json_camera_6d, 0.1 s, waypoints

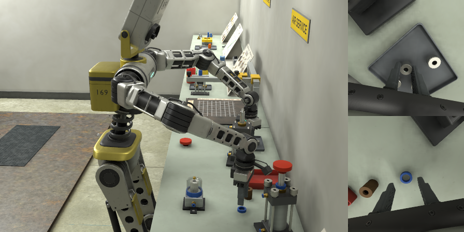R 243 289 1576, 1 94 34, -38 32 -87, 50. L 352 116 2112, 1 94 35, -54 -29 79, 24. Base. Camera 865, 0 -94 -34
{"right": {"position": [0.243, 0.289, 1.576], "rotation": [0.924, 0.127, -0.361, -0.383, 0.320, -0.867], "gripper": 0.050}, "left": {"position": [0.352, 0.116, 2.112], "rotation": [-0.842, 0.191, -0.504, -0.539, -0.288, 0.792], "gripper": 0.024}, "base": [0.000, 0.000, 0.000]}

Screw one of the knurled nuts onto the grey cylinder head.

{"right": {"position": [0.243, 0.288, 1.576], "rotation": [0.924, 0.127, -0.362, -0.383, 0.320, -0.866], "gripper": 0.050}, "left": {"position": [0.336, 0.056, 2.078], "rotation": [-0.780, 0.222, -0.585, -0.625, -0.265, 0.734], "gripper": 0.000}, "base": [0.000, 0.000, 0.000]}
